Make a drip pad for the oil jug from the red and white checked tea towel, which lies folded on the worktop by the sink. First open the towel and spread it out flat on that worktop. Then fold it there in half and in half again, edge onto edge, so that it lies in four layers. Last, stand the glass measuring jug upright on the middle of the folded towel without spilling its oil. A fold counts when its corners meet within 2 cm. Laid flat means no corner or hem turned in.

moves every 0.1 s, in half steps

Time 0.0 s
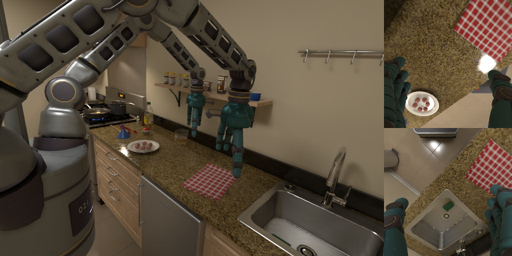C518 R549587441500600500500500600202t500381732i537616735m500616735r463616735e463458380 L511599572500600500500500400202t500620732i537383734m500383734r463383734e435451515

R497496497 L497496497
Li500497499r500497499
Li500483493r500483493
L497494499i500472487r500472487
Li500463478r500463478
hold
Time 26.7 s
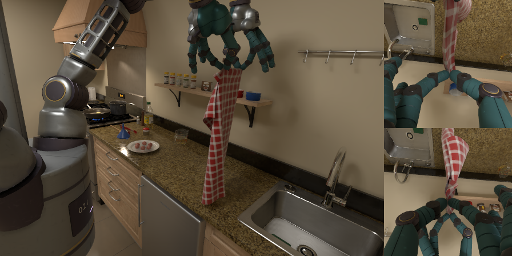C518 R532495458543577547424503565000t500484732i537625732m500512735r463624732e417425336 L558494491521596518424504565000t500518731i537375732m500492734r463376732e431435485

R494492496500504500500
hold
R496496500500500500500
hold
hold
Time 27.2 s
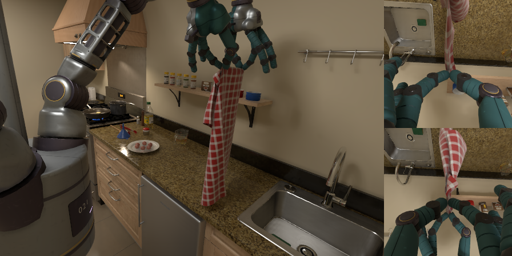C518 R531494458544577547426502567000t500484732i537625732m500512735r463624732e417425336 L559494490521596520426502567000t500518731i537375732m500492734r463376732e432435485

R498496494 L497494497
hold
L495494498
hold
hold
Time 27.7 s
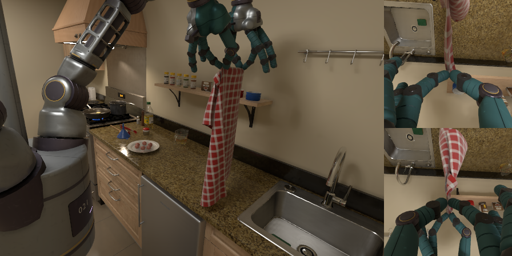C518 R531494458544577547425502567000t500484732i537625732m500512735r463624732e417425336 L559494490521596520426503567000t500518731i537375732m500492734r463376732e432435485

hold
hold
hold
hold
hold
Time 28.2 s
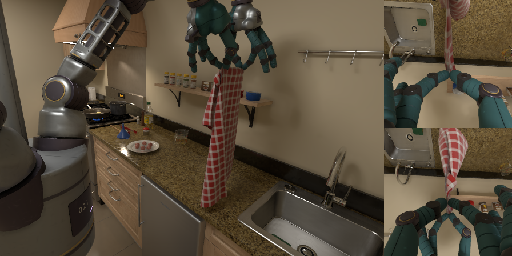C518 R531494458544577547425502567000t500484732i537625732m500512735r463624732e417425336 L559494490521596520426503567000t500518731i537375732m500492734r463376732e432435485

hold
hold
hold
hold
hold
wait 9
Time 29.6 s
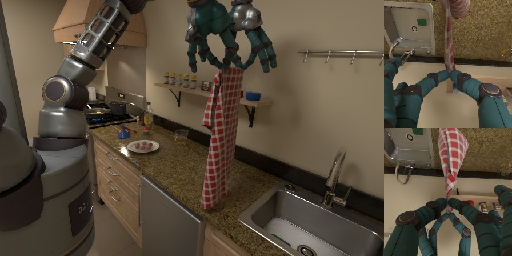C518 R531494458544577547425502567000t500484732i537625732m500512735r463624732e417425336 L559494490521596520426503567000t500518731i537375732m500492734r463376732e432435485

hold
hold
hold
hold
hold
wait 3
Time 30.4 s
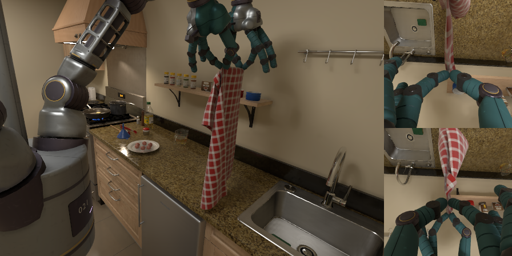C518 R531495458544577547425502567000t500484732i537625732m500512735r463624732e417425336 L559494490521596520426503567000t500518731i537375732m500492734r463376732e432435485

hold
hold
hold
hold
hold
